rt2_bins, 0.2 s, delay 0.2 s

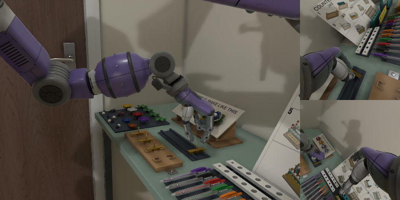R 493 -163 372, 0 0 -100, 95 30 0, 96, tips 15 -12 123, 21 106 124, 4 106 125, -13 107 122. L 545 33 47, 0 0 -100, -73 69 0, 7, tips 15 -31 124, 16 -62 125, 6 -44 74, -10 -41 66. Base. Camera 83 -458 339, 51 82 -27, 85 -53 1

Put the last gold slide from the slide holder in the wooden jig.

0 128 128 128 128 128 128 0 128 128 128 128 128 128 128 128 128 128 128 128 128 128 124 128 128 128 236 128 128 128 128 128 128 128 128 128 128 128 128 128 128 128
